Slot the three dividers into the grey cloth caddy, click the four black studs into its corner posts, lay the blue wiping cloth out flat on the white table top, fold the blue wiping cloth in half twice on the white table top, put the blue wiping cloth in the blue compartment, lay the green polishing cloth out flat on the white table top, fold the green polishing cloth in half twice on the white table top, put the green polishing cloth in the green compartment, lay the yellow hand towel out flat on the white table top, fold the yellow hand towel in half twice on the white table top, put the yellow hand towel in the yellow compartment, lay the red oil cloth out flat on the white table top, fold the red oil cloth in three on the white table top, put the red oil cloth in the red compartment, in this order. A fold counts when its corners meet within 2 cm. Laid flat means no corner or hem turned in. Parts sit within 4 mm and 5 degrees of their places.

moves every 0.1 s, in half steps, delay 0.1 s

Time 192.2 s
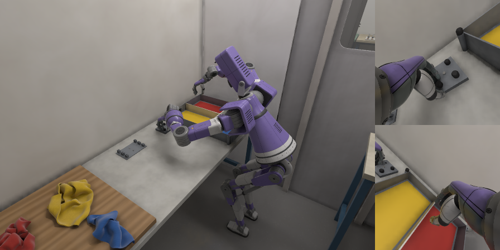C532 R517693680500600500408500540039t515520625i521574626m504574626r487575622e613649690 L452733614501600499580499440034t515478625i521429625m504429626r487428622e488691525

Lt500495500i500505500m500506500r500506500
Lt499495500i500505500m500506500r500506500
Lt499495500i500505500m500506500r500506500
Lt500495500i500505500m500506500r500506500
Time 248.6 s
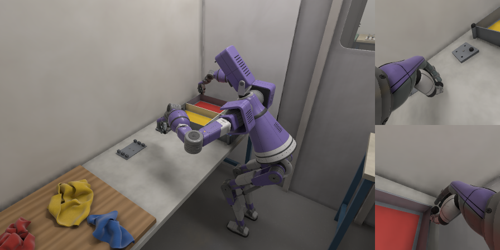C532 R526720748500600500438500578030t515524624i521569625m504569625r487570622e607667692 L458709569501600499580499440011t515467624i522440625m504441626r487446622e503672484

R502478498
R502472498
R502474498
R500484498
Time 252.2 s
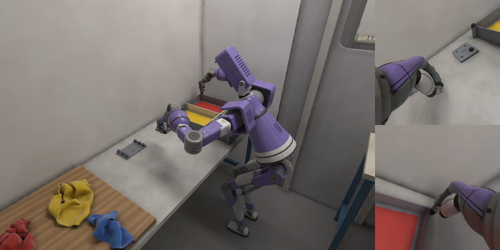C532 R526716747499600500438499578000t514547622i522550625m505549625r487551622e608665692 L458709568501600500580499440011t515467624i521440625m504441626r487446622e503672484

R502510500
hold
R502510500
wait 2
R504514499
R504518499
R504520499
hold
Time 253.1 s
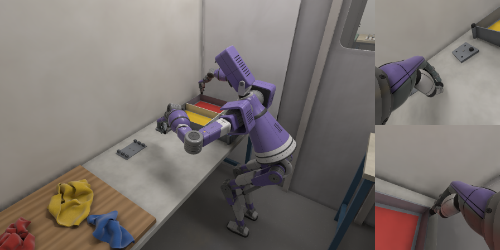C532 R526716747499600501438499578000t514547622i522550625m505549625r487551622e608665692 L458709568501600500580499440011t515467624i521440625m504441626r487446622e503672484

hold
R506524499
R508530498
hold
hold
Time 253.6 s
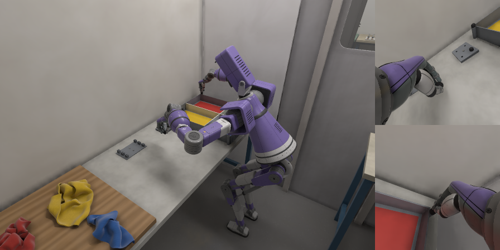C532 R526716747498600501438497578000t514548622i522550625m505549625r487551622e609666692 L458709568501600500580499440011t515467624i521440625m504441626r487446622e503672484

R508536500
R508540500
R510540500t506529483
hold
hold
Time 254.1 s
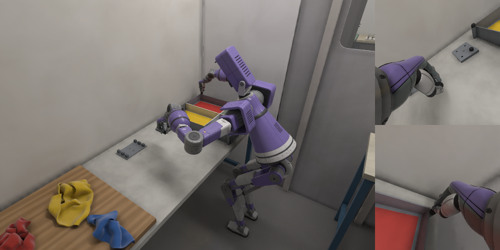C532 R526716747497600502438497578000t514547622i522550625m504549625r487551622e609666692 L458709568501600500580499440011t515467624i521440625m504441626r487446622e503672484

R510544498t505524487i497483492m500492496
R512548497
R512552497t505523488m501493496
R512554499t504518491i498486493m501495497
Rt505519491
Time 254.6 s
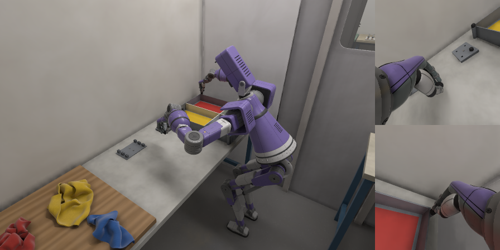C532 R526716747496600502438496578000t513547622i521550625m503549625r487551622e610666692 L458709568501600500580499440011t515467624i521440625m504441626r487446622e503672484

Rt505523488i498483492m501493496
Rt507530483i497479489m502491495
hold
R512556499
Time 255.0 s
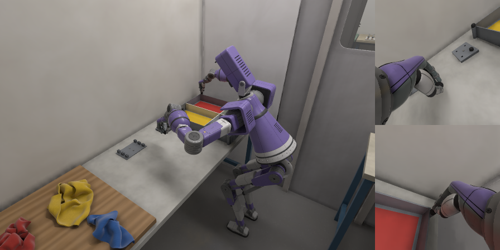C532 R526716747496600502438496578000t514547622i521550625m505549625r487551622e610666692 L458709568501600500580499440011t515467624i521440625m504441626r487446622e503672484

R512560497
R514566497
hold
R514566497i496479489
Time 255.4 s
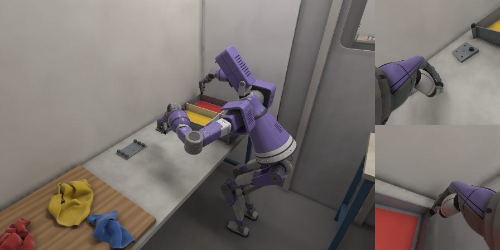C532 R527716747495600503438495578000t515548622i522550625m507549625r487551622e610666693 L458708568501600500580499440011t515467624i521440625m504441626r487446622e503672484

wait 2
R512560497
R510554498
R508546500
R506536501
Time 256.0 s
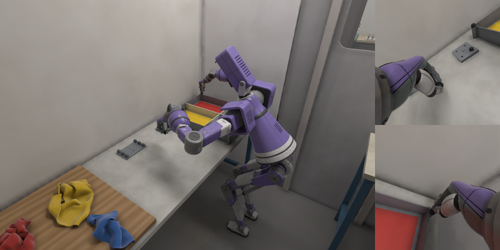C532 R527716747496600502438495578000t515548622i522550625m507549625r487551622e610666693 L458709568501600500580499440011t515467624i521440625m504441626r487446622e503672484

R506526501
R504516499
R502508500
R500500500
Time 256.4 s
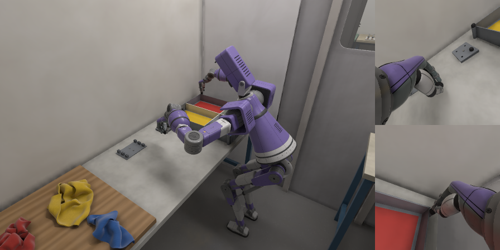C532 R527716747498600501438498578000t515548622i522551626m507549625r487551622e609666692 L458709568501600500580499440011t515467624i521440625m504441626r487446622e503672484

R500494500 Lt499481493i500511496m500507497
R498490500
R496492501
R498496500
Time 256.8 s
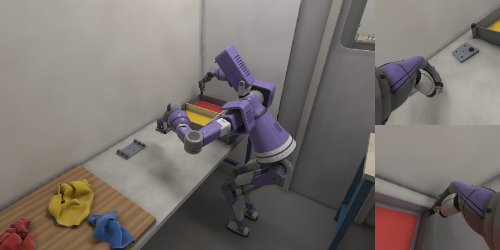C532 R527715747500600500438500579000t515548622i522551626m507549625r487551622e608665692 L458709569501600499580499440011t513466624i522440625m504441626r487446622e503672484

Lt503481493m501508496
hold
Rt505528483i496479489
Rt503517491i497487494m498496497r500505500
Rt501495499i500506500m498509500r500511500 Lt504482493m500509496
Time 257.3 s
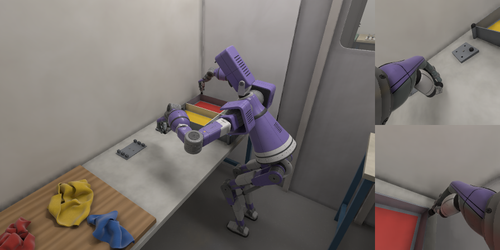C532 R526714747500600500438500578000t515548622i522551626m507549625r487551622e608665692 L458709569501600499580499440011t513466624i522440625m504440626r487446622e503672484

Rt500478502i500515500m499515500r500514500
Rt500476503i500516500m499518502r501510500
Rt500481503i499513500m499513501r500510500
Rr500506500
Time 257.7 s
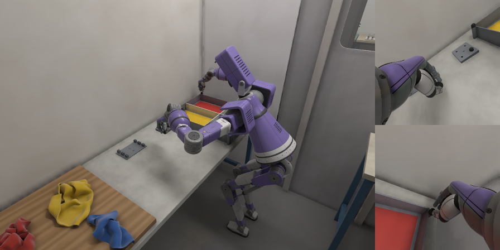C532 R526714747500600500438500578017t515532624i522564626m505563625r487564622e608665692 L458709569501600499580499440011t513466624i522440625m504441626r487446622e503672484

Lt505481493
hold
hold
hold
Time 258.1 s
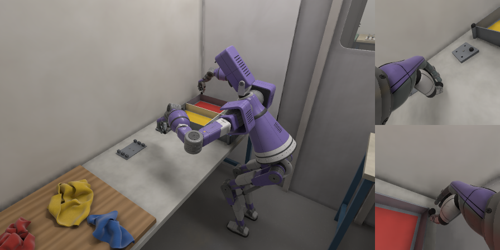C532 R526715747500600500438500578031t515524625i521570626m504570626r487570622e608665692 L458709569501600499580499440010t515466624i522440625m504441626r487446622e503672484

hold
R500504500
R498506500
R498512500
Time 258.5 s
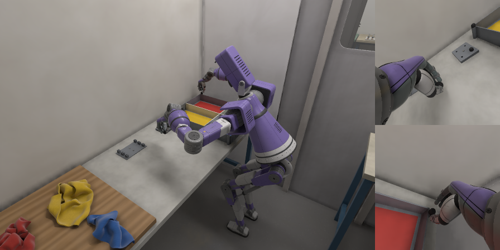C532 R526715747500600500438500578031t515524625i521570626m504570626r487570622e608665692 L458709569501600499580499440010t515466624i522440625m504441625r487446622e503672484

R496516499
R498518500
R500518500
R502516500
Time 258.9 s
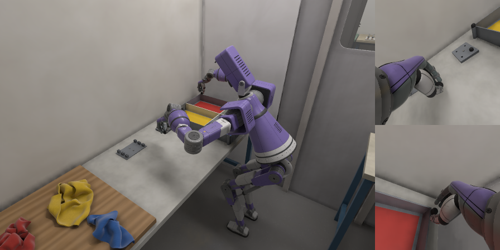C532 R526718747500600500438500578031t515524625i521570626m504570626r487570622e607667692 L458709569501600499580499440010t515466624i522440625m504441625r487446622e503672484

R500510500
hold
hold
hold
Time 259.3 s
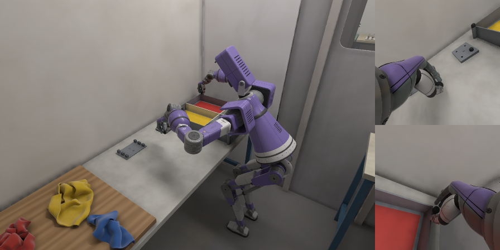C532 R526720747500600500438500578031t515524625i521570626m504570626r487570622e607667692 L458709569501600499580499440010t515466624i522440625m504441625r487446622e503672484

Rt500506500i500494500m500494500r500495500 Lt502482494i498511496
hold
Rt500506500i500494500m500494500r500495500
Rt500505500i500494500m500494500r500495500
Rt500505500i500494500m500494500r500495500
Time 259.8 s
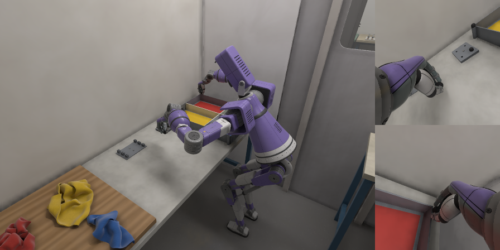C532 R526720747500600500438500578018t515530625i521563626m504563626r487564622e607667692 L458709569501600499580499440010t515466624i521440625m504442625r487446622e503672484

Rt500505500i500498500m500494500r500495500
Rt500503499i500496499m500498499r500493500
Rt501510497i500493498m500497498
R500502500t501515494i499489496m500496497
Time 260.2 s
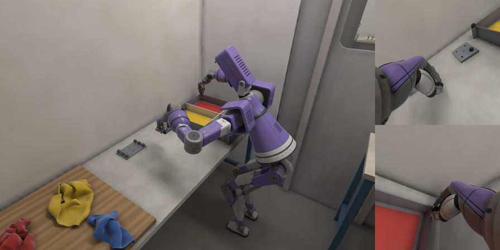C532 R526720747500600500438500578014t515532625i521561626m504560626r487557622e607667692 L458709569501600499580499440010t515466624i521440625m504442625r487446622e503672484

Rt501512496i499491497
Rt501513496i499490497m500495498r500498500
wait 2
R500496500
R502494500e500490500
Rt501514496
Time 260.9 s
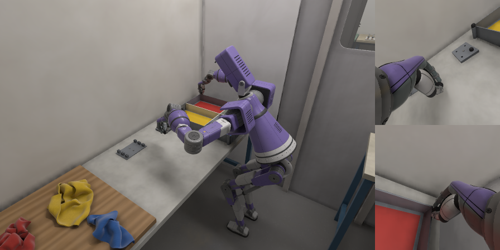C532 R526720747500600500438500578012t515533624i521560626m504560625r487553622e607667692 L458709569501600499580499440010t515466624i521440625m504442625r487446622e503672484

Rt501516495i499489496m501494498
Rt501517495i499488496 Lt501481493m501507497
Rt501517494
hold
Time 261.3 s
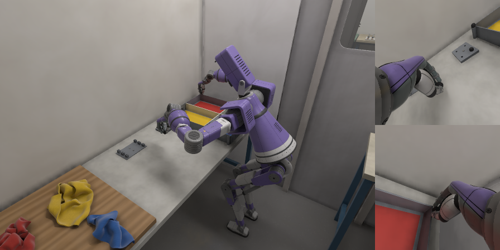C532 R526720747500600500438500578012t515533624i521561626m504560626r487553622e607666692 L457709569501600499580499440010t515466624i521440625m504442625r487446622e503672484

R500494500
R500492500
hold
hold
R502492500
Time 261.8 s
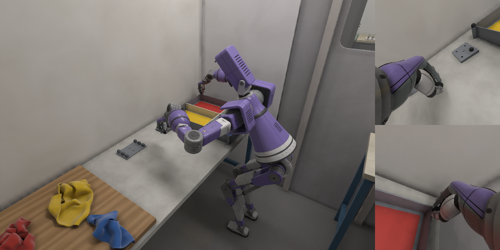C532 R526720747500600500438500578012t515533624i521560626m504560626r487553622e607666692 L457709569501600499580499440010t515466624i521440625m504441626r487446622e503672484

R504496499
hold
hold
hold
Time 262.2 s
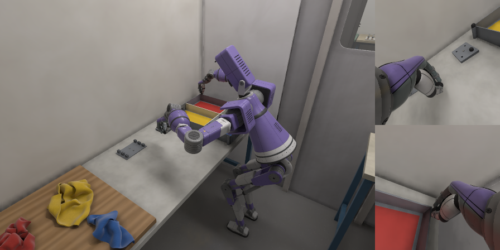C532 R526718747500600500438500578012t515534624i521560626m504560626r487553622e607666692 L457709569501600499580499440010t515466624i521440625m504441626r487446622e503672484

hold
hold
hold
R502500500t502524491i499483494m500491496
R502496500t502527489i499482492m500490495
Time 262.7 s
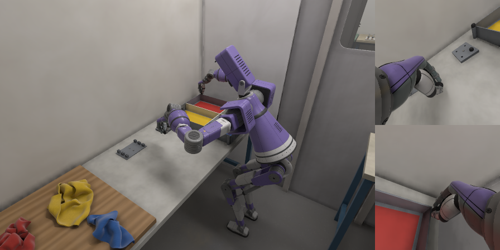C532 R526719747500600500438500578011t515534624i521561626m504560626r487553622e607666692 L458709569501600499580499440010t515466624i521440625m504441626r487446622e503672484

R500494498i499481492
R500492498
R500490498
R498490500
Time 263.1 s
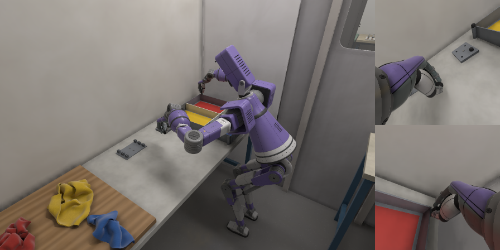C532 R526717747500600500438500578010t515534624i522560626m503559625r487553622e608666692 L458709569501600499580499440010t515466624i521440625m504441626r487446622e503672484

R498492500
R500496500
R502498500
hold
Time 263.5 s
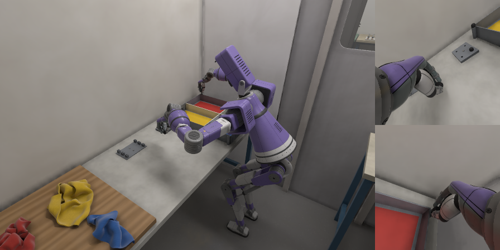C532 R526716747500600500438500578010t515534624i522560626m503560625r487553622e607665692 L458709569501600499580499440010t515466624i521440625m504441626r487446622e503672484

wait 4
R498498500
hold
hold
hold
R500502500
R500506500
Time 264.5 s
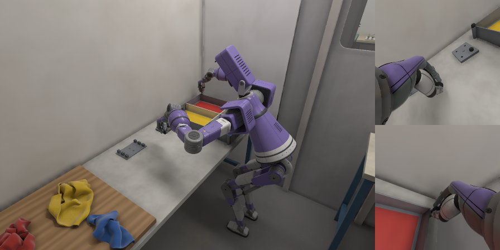C532 R526716747500600500438500578010t515534624i522560626m503560625r487553622e607665692 L458709569501600499580499440010t515466624i521440625m504441626r487446622e503672484

R500508500
R500508500
R498508502
R498508502
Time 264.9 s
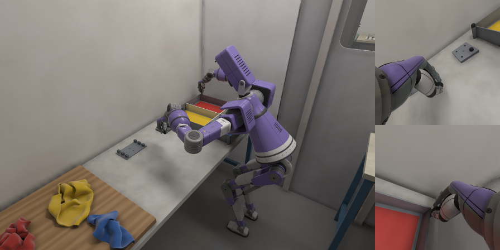C532 R526717747500600500438500578010t515534624i522560626m503560625r487553622e607666692 L458709569501600499580499440010t515466624i521440625m504441626r487446622e503672484

R500508500
R500508498
R500510500
R498508500
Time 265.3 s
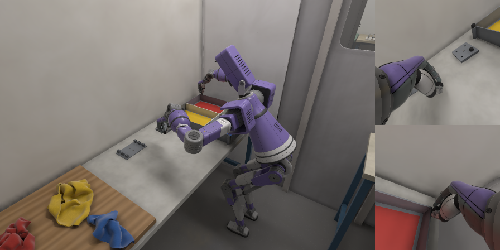C532 R526719747500600500438500578010t515534624i522560626m503559625r487553622e607666692 L458709568501600500580499440010t515466624i521440625m504441626r487446622e503672484

R498508500
R500508500
R500510500
R500512502
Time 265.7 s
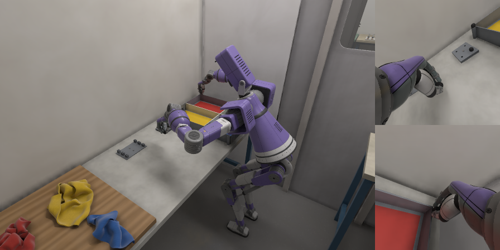C532 R526720747500600500438500578010t515534624i522559626m503559625r487553622e607667692 L458709568501600500580499440010t515466624i521440625m504441626r487446622e503672484

R500514500t504527489
R500516500
R500518500
R500520500
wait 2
R500518500
R500516500 Lt501482494
R500512500
R500510500
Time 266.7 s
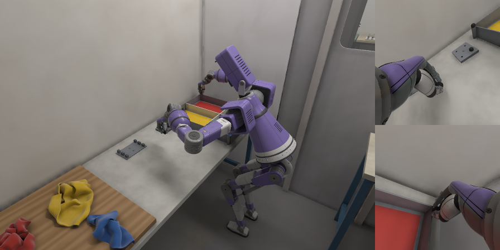C532 R526720747499600500438499578010t515534624i522559626m503559625r487553622e607667692 L458709568501600500580499440010t515466624i521440625m504441626r487446622e503672484

R498506502
R498502502
R498500502
hold
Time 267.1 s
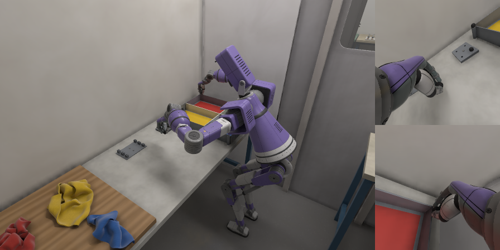C532 R526720747500600500438500578010t515534624i522559625m503559625r487553622e607667692 L458709568501600500580499440011t514466624i521440625m504441626r487446622e503672484

hold
R500498500
hold
R498496502
hold
R498494502
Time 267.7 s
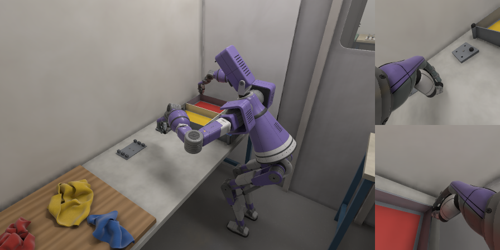C532 R526720747500600500438500578010t515534624i522559626m503559625r487553622e607667692 L458709569501600499580499440011t514466624i521440625m504441626r487446622e503672484

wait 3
R498496502
hold
R498498500t503525490i498483494
Rt503521492i498486495m501493497
R498500502t502514495i499490496m501495498
Rt501505499i500496499m500498500
Rt500501500i501501500m500501500r500501500
Rt500500499i500502500m500502500r500502500
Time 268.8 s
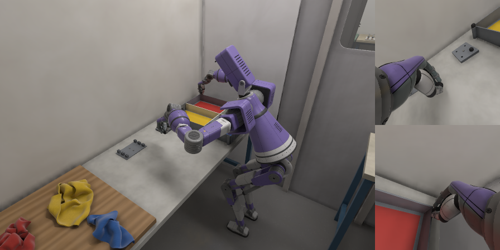C532 R525720747500600500438500578013t515532625i522559626m504559626r487553622e607667692 L458709568501600499580499440011t514466624i521440625m504441626r487446622e503672484

Rt500500499i500502500m500502500r500503500
Rt500499500i500503500m500503500r500503500
R500500500t500496500i500505500m500505500r500507500
Rt500495500i500505500m500505500r500509500
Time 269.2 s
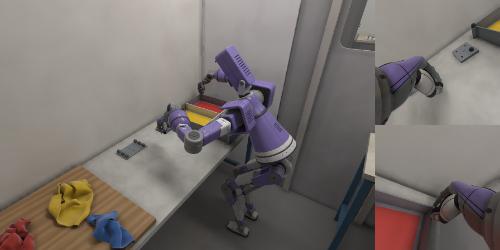C532 R525720748500600500438500578018t515530625i522562626m504562626r487557622e606667692 L458709569501600499580499440011t514466624i521440625m504441626r487446622e503672484

Rt500497500r500509500
Rr500506500
Ri499502500m500502500r500504500
Rt500496500i499505500m500505500r500506500
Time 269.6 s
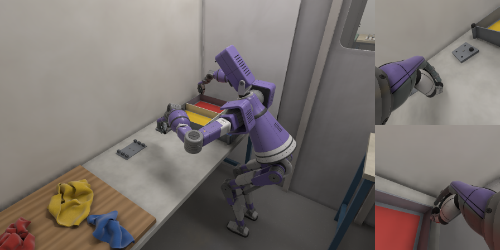C532 R525720748500600500438500578026t515526625i522567626m504566626r487566622e606667692 L458709569501600499580499440011t514466624i521440625m504441626r487446622e503672484

hold
hold
hold
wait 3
R500492500
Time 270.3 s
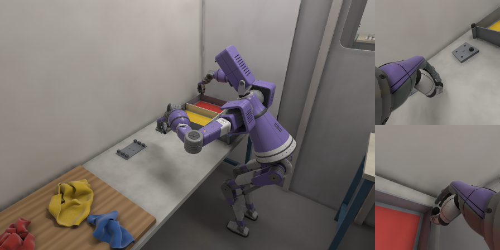C532 R525720748500600500438500578034t515522625i521571626m503571626r487572622e607667692 L458709569501600499580499440011t514466624i521440625m504441626r487446622e503672484

R500482500
R500472498
R499466494
R490464475500496500500e504478501
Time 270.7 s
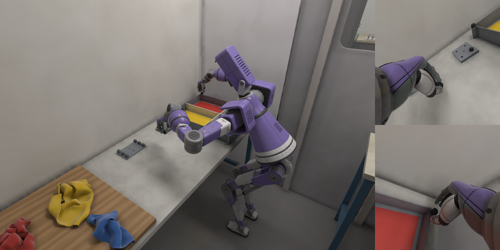C532 R525717747500600500438500578034t515522625i521571626m503571626r487572622e607666692 L458709569501600499580499440011t514466624i521440625m504441626r487446622e503672484

R479472453500492500500
R466482432500490500500
R455488416500486500500
R455494410500484498500
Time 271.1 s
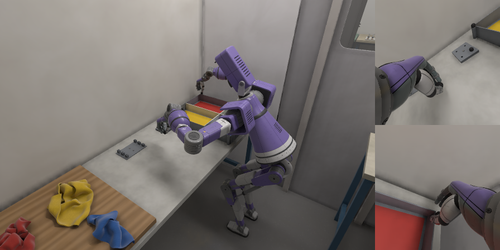C532 R521710738500600501434499575034t515522625i521571626m503571626r487572622e608663692 L458709569501600499580499440011t514466624i521440625m504441626r487446622e503672484

R458494411498484500500e485490497
R456492412498484500500 Le500496500
R454490412498484500500e474488495
R456496412500484498500
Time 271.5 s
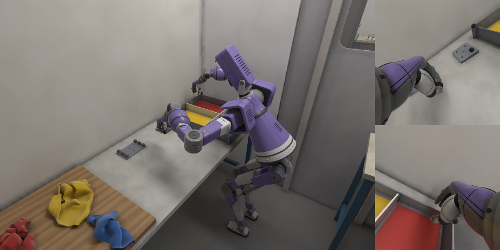C532 R511708719499600500426499567034t515522625i521571626m503571626r487572622e605661692 L458708569501600500580499440011t514466624i521440625m504441626r487446622e503671484

R455488410500484500500
R459496409498484500500
R460496415498486500500e463490490
R456496413500486500500
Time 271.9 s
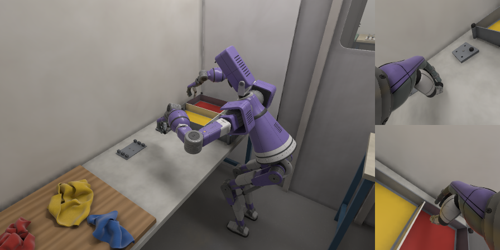C532 R502707699500600500418500558034t515522625i521571626m503571626r487572622e598660690 L458709568501600499580499440011t514466624i521440625m504441626r487446622e503672484

R454496412500484500500
R449502411500484500500
R445504410500484500500e439496473
R446508414500486500500
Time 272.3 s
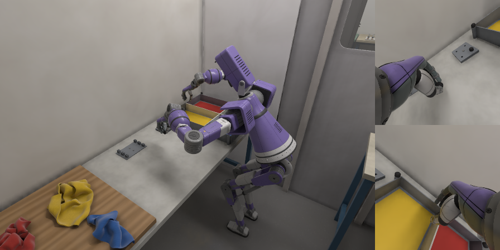C532 R492707679500600500412500548034t515522625i521571626m503571626r487572622e587659686 L458709569501600499580499440011t514466624i521440625m504441626r487446622e503672484

R448508413498486500500
R448508415498486500500e441504464
R448506415500486502500
R448506415500486502500
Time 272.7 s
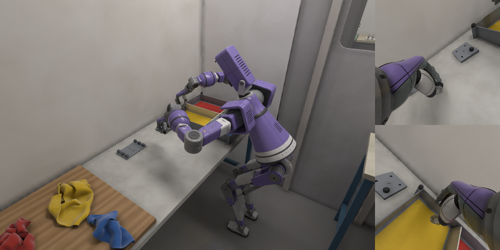C532 R480708660500600500407501538034t515522625i521571626m503571626r487572622e573659679 L458709569501600499580499440011t514466624i521440625m504441626r487446622e503672484

R451506419500486500500e446500453
R452512414500484500500 Le500500500
R452516414500486502500e449506446
R457524426500488500500 Le500506500
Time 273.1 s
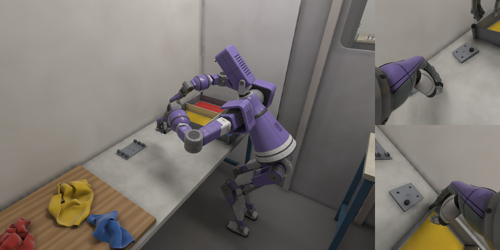C532 R469710642500600500404500527034t515522625i521571626m503571626r487572622e561660668 L457708569501600499580499440011t514466624i521440625m504441626r487446622e503671484

R459522437500490502500
R474536459
R484536475
R493540485
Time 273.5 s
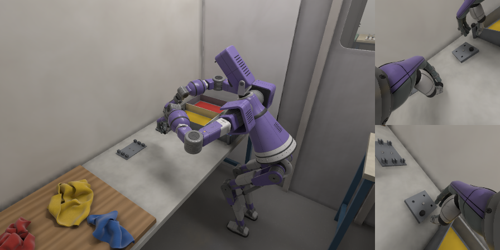C532 R461716628500600500402500521034t515522625i521571626m503571626r487572622e552663658 L458709568501600499580499440011t514466624i521440625m504441626r487446622e503672484

R495542487500498500500
R494534493
R497526495
R497514497e497500495
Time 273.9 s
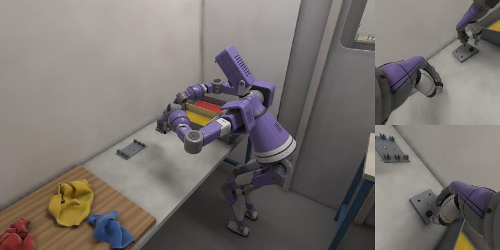C532 R459724625500600500402500520034t515522625i521571626m503571626r487572622e550668655 L458709569501600499580499440011t514466624i521440625m504441626r487446622e503672484

R500504498
hold
hold
hold
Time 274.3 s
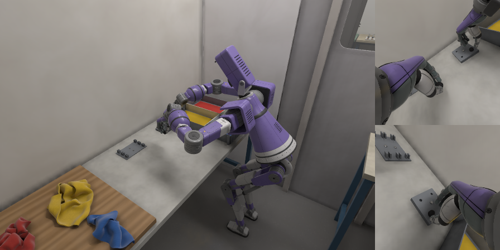C532 R459726625500600500402500520034t515522625i521571626m503571626r487572622e550668654 L458709569501600499580499440011t514466624i521440625m504441626r487446622e503672484

hold
R500502500t500501500i500499500
R500508502t500502500i500498500m501499500r500499500
R503512503
R503514503i500498500r500498500
R502516500i500499500m500499500
